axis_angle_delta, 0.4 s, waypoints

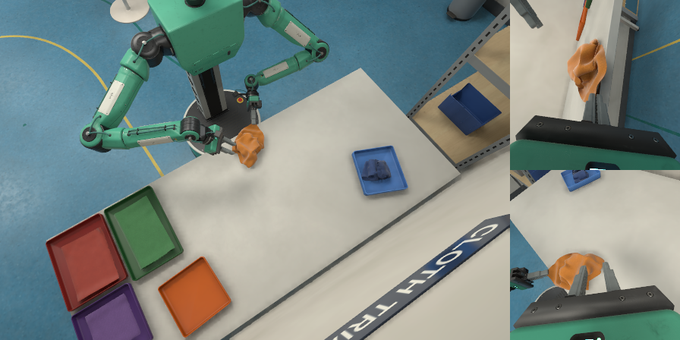R 540 -147 959, 39 56 -74, 78 -62 -6, 30. L 396 44 792, 84 -47 -27, -31 -1 -95, 2. Base. Camera 1022 -309 2015, -31 17 -94, 52 85 -1

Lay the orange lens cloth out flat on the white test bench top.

right position: 0.1 0.4 0.8; rotation: 0.60 -0.65 -0.47 6.3; gripper: 3.1
left position: 5.8 0.5 5.6; rotation: 0.00 1.00 0.00 27.5; gripper: 0.0
base: 0.0 0.0 0.0
